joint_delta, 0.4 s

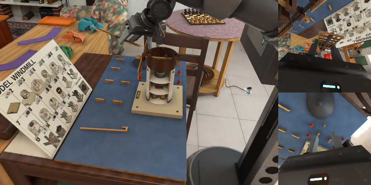R joints 107 31 -117 103 -69 10 26, 527 -246 163, 0 0 -100, -72 -69 -1, 44. L joints 114 14 -105 109 -64 -23 -42, 610 41 311, 65 -21 -73, 59 74 32, 41. Torso joints 755. Base. Camera 432 808 661, 13 -78 -61, -99 -17 1

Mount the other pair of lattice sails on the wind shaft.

R499500500500501499500500 L530452450491500499187490 B500500500
